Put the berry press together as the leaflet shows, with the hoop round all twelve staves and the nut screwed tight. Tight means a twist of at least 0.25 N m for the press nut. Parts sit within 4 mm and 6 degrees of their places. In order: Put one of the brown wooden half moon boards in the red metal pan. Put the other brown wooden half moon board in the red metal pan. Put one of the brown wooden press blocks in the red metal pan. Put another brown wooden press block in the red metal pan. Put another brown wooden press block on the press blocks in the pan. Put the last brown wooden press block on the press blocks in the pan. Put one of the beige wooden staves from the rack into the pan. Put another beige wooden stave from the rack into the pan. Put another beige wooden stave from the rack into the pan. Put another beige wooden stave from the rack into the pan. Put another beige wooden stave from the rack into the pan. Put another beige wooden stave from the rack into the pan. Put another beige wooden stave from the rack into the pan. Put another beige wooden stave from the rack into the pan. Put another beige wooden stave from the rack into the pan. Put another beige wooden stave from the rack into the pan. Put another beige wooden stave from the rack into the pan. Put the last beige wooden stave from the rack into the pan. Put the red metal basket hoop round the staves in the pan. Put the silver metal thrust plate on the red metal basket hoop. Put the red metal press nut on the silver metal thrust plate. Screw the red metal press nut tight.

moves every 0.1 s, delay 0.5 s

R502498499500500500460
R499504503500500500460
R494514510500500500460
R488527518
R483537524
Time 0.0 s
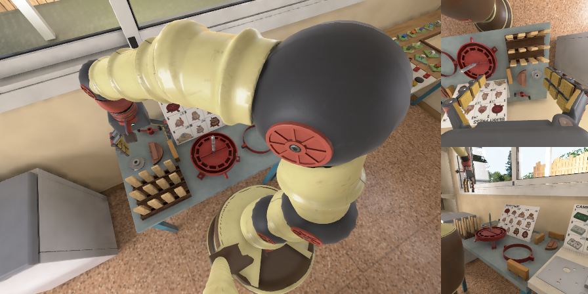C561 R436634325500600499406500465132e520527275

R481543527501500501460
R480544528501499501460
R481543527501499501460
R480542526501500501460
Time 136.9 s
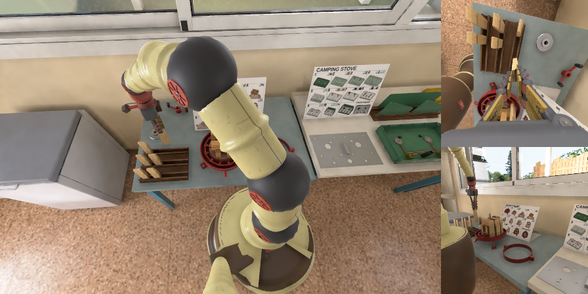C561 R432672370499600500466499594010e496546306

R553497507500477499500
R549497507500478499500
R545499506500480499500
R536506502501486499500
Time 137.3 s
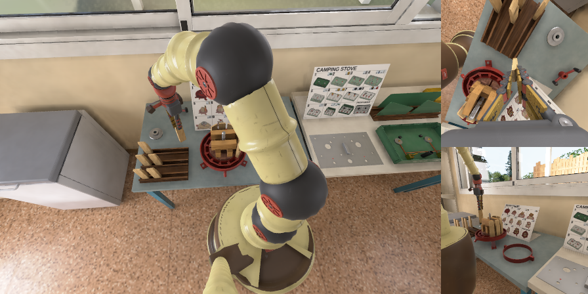C561 R454670373498600500436499576010e508541304

R527514497501493499500
R516516496
R509512496
R504506498500500500500
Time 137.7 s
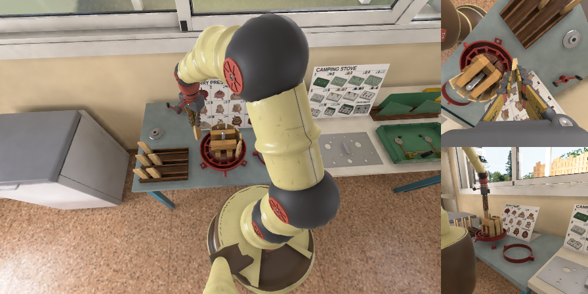C561 R473670375499600499415499553010e516538302

hold
R502498499
hold
hold
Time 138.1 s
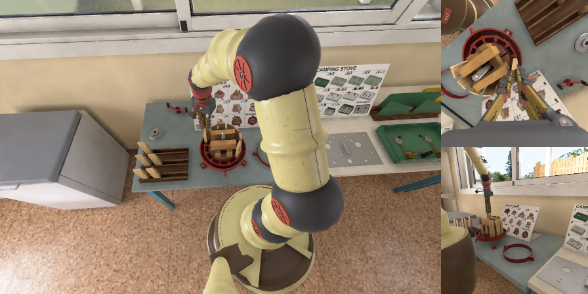C561 R481676374500600500412500547010e518539303

hold
R502499499
R504501499
R505502498
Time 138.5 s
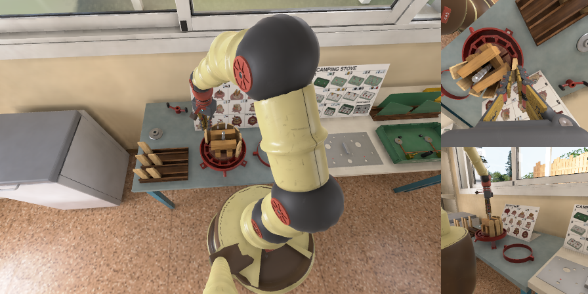C561 R481676374499600500412500547010e518539303

R504503498
R502504499
R501505500
R502505500
R502504499
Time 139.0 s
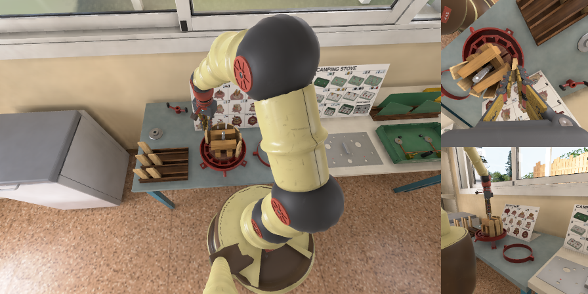C561 R482677373499600499412500547010e518539303

R502502499
hold
hold
hold
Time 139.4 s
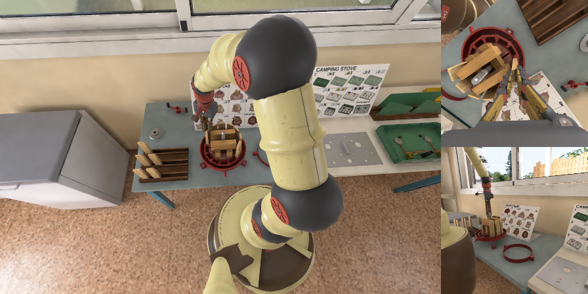C561 R483680373499600499412500547010e518540305

hold
hold
R502498500
hold
hold
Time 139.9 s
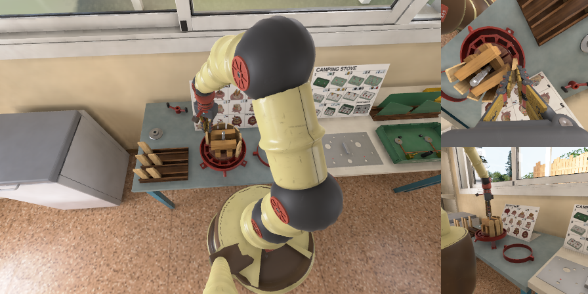C561 R483681373499600500412499547010e518540305

R502499500500500499514
R502499500500500499509
hold
R502498499
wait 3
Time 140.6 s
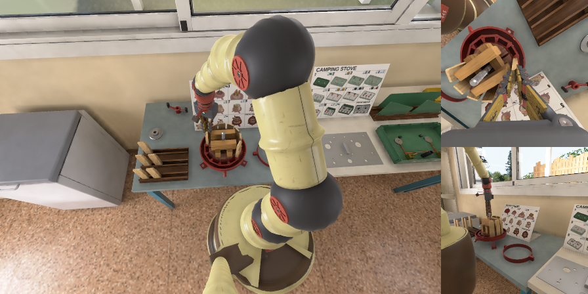C561 R483681373499600499412500547010e518541305

hold
hold
hold
R501487499
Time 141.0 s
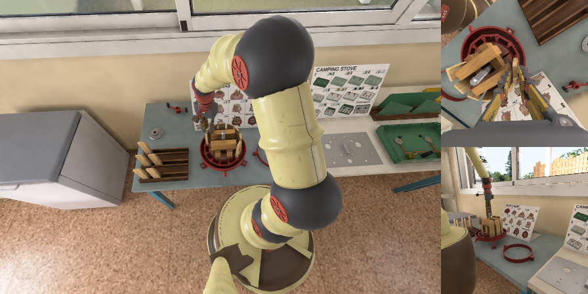C561 R483681373500600499412500547019e518540305

R500474498500501501513
R496459496501503501500
R489454493500506500500
R473464489500511500500
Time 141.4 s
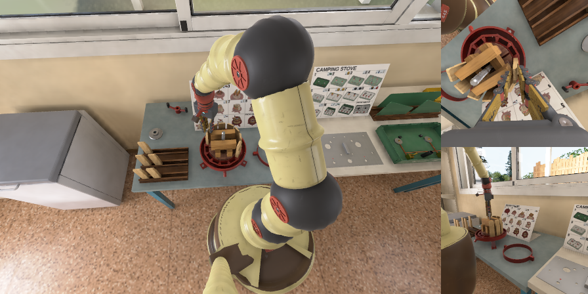C561 R483681373500600499412500547019e518540305

R459482485499517500500
R453502481499520500500
R452512481499521500500
R452517480500521500500
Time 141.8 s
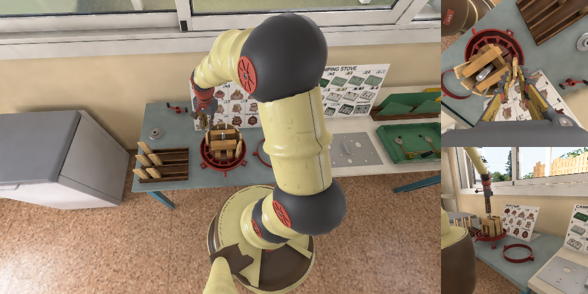C561 R481669372499600500413499550022e521535297

R452518480500521501500
R452518480500521502500
R453518480500521502500
R452518480500520501500
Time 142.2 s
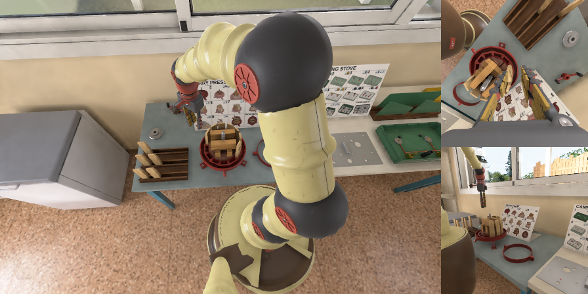C561 R465664367500600500427500569032e514536296

R452519479500520501500
R454518480500520501500
R459516482500519501500
R465513485500516502500
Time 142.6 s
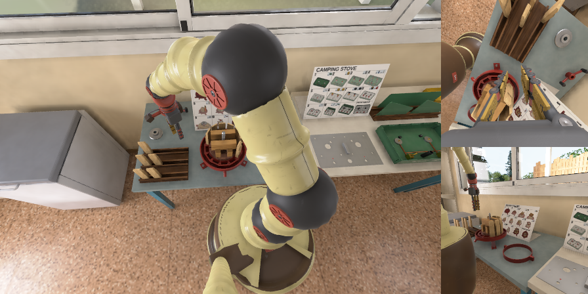C561 R445672359500600500451500587032e503541299

R472511488500513502500
R480507492500510501500
R486505495500507501500
R493502497
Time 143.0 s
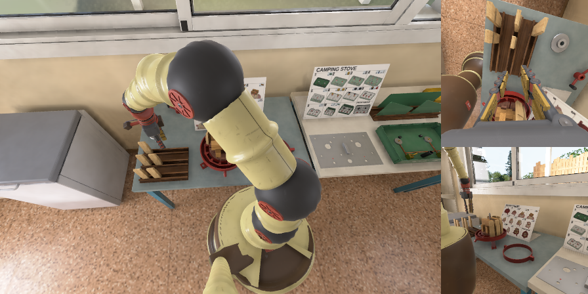C561 R426679352500600500478500597032e491547300

hold
hold
hold
R501507500
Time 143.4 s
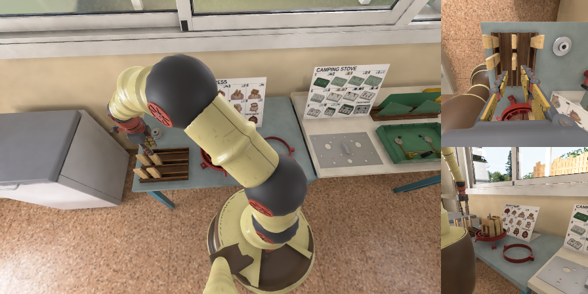C561 R414684348500600500496500600032e484551300

R500516501
R501521501
R501520500500500500468
R502516499
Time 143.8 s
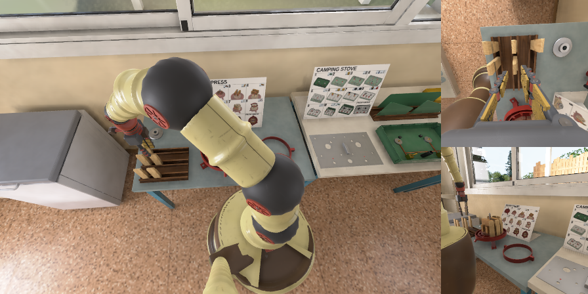C561 R414685348499600500497500600032e484551300

R502510499
hold
R501500499
R501498499
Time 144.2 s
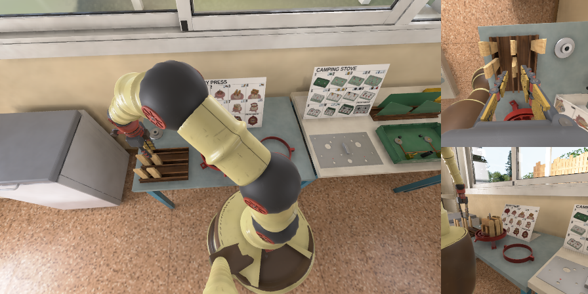C561 R413692348500600500497500600032e481555303

hold
hold
R501485500
R503471500500499500500
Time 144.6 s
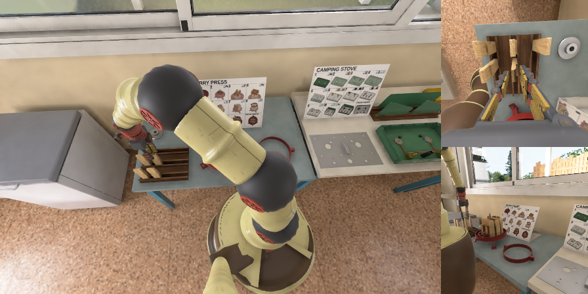C561 R414696348499600500497500600021e480557303

R509456502500494501500
R519451504500488500500
R532456509500478500500
R543467512500469499500
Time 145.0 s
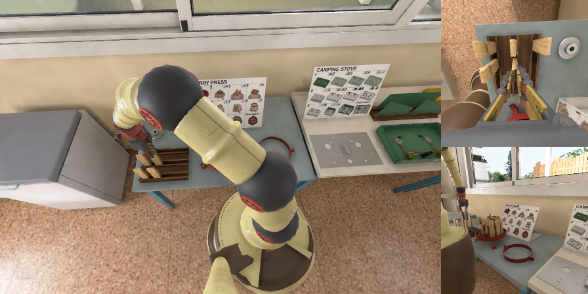C561 R414696348500600500497500600010e480556303

R551480514499463499500
R554488514500461499500
R556494514500460499500
R557493514500459499500
